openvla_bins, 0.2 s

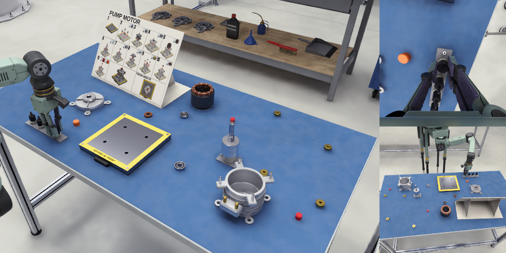R -463 7 1239, 0 79 61, -43 55 -72, 20. Base. Camera 796, 0 -79 -61

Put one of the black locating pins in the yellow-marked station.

128 121 122 128 128 128 24 128 128 128
